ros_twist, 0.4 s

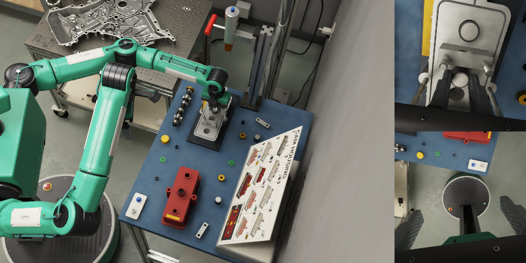R 501 -18 523, 0 0 -100, 0 -100 0, 110. L 786 292 68, 0 0 -100, 93 -36 0, 24. Base. Camera 684 -689 1672, 1 48 -88, 100 -2 1

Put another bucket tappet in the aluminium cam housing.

right_twist: {linear: {x: 0.000, y: 0.000, z: 0.000}, angular: {x: 0.00, y: 0.00, z: 0.00}}
right_gripper: {position: 0.110}
left_twist: {linear: {x: -0.001, y: 0.001, z: -0.022}, angular: {x: 0.00, y: 0.00, z: 0.00}}
left_gripper: {position: 0.000}
cmd_vel: {linear: {x: 0.000, y: 0.000}, angular: {z: 0.000}}
